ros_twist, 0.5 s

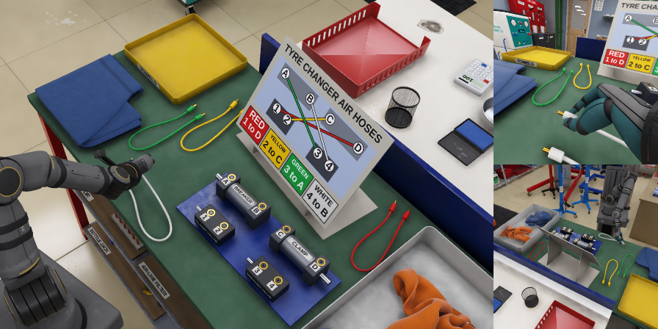R 499 144 59, 21 57 -80, 93 -36 0, 3, tips 13 28 104, 13 49 105, 5 38 53. Base. Camera -124 -611 1315, 51 33 -80, 58 -81 4

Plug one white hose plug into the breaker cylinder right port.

twist: {linear: {x: 0.010, y: -0.019, z: 0.048}, angular: {x: -0.37, y: 0.12, z: 0.01}}
gripper: {position: 0.000}
thumb: {thumb_x: 0.000, thumb_y: 0.004, thumb_z: -0.002}
index: {index_x: 0.000, index_y: -0.003, index_z: -0.002}
middle: {middle_x: 0.000, middle_y: 0.000, middle_z: 0.000}
cmd_vel: {linear: {x: 0.000, y: 0.000}, angular: {z: 0.000}}
